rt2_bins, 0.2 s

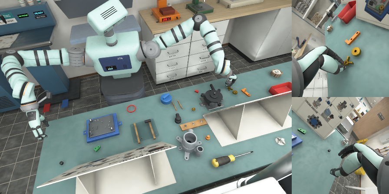R 559 -315 139, 0 0 -100, 99 13 0, 48, tips 13 9 104, 18 69 105, 4 70 105. L 306 686 16, 0 0 -100, 30 -95 0, 0, tips 13 -32 103, 14 -47 104, 6 -37 55. Base. Camera 973 164 738, -67 0 -74, 9 99 -8

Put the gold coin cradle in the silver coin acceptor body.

0 128 128 128 128 128 128 104 128 128 128 128 128 128 128 128 128 128 127 136 128 128 128 255 128 128 128 128 128 128 128 128 128 128 128 128
